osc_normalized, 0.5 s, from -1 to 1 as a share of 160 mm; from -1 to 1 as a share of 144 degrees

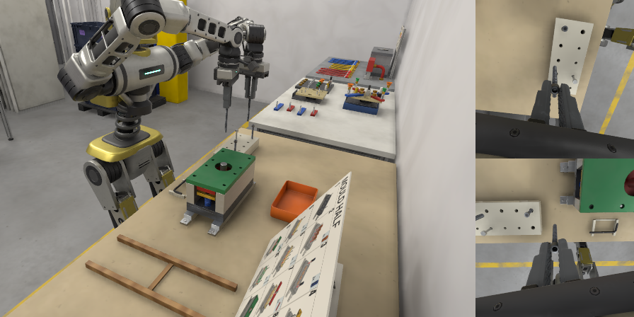R 357 78 1114, 0 0 -100, 28 -96 0, 11. L 370 225 1112, 0 -1 -100, -100 2 0, 12. Base. Camera 832 -778 1436, -39 79 -47, 88 47 6

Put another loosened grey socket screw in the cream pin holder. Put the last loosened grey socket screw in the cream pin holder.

[-0.185, 0.321, -0.305, 0.000, 0.000, -0.346, 1.00, -0.034, 0.294, -0.359, 0.000, 0.000, 0.015, 1.00, 0.000, 0.000, 0.000]
